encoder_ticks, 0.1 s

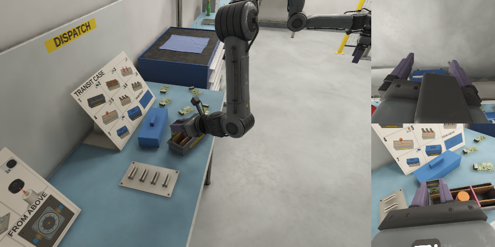R joints -3 68 -68 60 -79 0 84, -131 -594 127, -87 11 -47, 14 99 -2, 30. L joints 7 3 13 93 8 -101 -21, 461 363 176, 0 0 -100, 0 -100 0, 94. Torso joints 697. Base. Camera 251 -1174 708, -39 66 -64, 86 50 -1
2019,2825,1273,2735,1144,2054,3002,30,2129,2085,2191,3106,2144,901,1806,94,697,0,0,2048

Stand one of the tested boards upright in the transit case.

2053,2820,1223,2724,1156,2072,3005,24,2129,2085,2191,3107,2144,900,1806,94,697,0,0,2048
